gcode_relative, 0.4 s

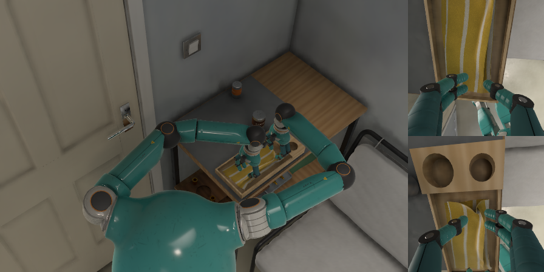R 489 -341 64, 3 3 -100, -73 -68 -4, 28, tips 0 -23 145, 12 23 146, -12 23 146. L 386 -228 63, 6 6 -100, -73 -67 -8, 26, tips 0 22 145, 12 -21 146, -12 -22 146. Base. Camera -665 -126 1604, 62 4 -79, 6 -100 1

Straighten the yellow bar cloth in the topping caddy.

T1 G91 G1 X4.2 Y1.0 Z-17.7 A-1.9 B2.3 C-0.1 S29.6
T1 M100 (thumb) 0.0 -1.7 -0.3
T1 M100 (middle) 0.0 0.3 1.0
T2 G91 G1 X6.0 Y1.4 Z-17.7 A-2.6 B2.3 C-0.1 S30.5
T2 M100 (thumb) 0.0 2.3 1.1
T2 M100 (index) 0.0 -1.3 1.2
T2 M100 (middle) 0.0 -2.1 1.0
